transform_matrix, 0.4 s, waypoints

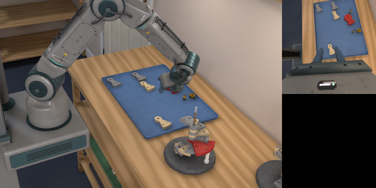R 508 -86 199, 3 58 -82, 100 -6 0, 39. Base. Camera -186 -1152 1024, 40 73 -56, 89 -46 3
matrix: 0.049 0.998 0.034 0.508 0.815 -0.059 0.576 -0.086 0.577 -0.001 -0.817 0.199; gripper: 0.039
base: 0.000 0.000 0.000

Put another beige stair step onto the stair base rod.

matrix: -0.080 0.995 -0.055 0.511 0.817 0.097 0.568 -0.034 0.571 0.000 -0.821 0.059
